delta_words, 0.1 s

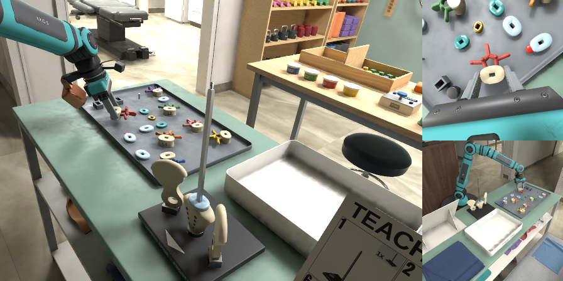R -262 467 904, 39 92 8, 20 0 -98, 50. Camera 1268, 5 52 85, 99 -10 0

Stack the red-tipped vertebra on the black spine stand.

R right 13 up 42 near 24 cw 17 close 10
